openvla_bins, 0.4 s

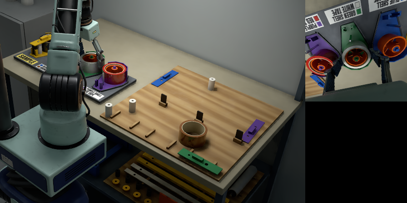R -254 -176 1793, 5 72 69, -79 -40 46, 94. Base. Camera 954, 7 -82 -57

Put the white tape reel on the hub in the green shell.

128 128 128 128 129 127 192 128 128 128
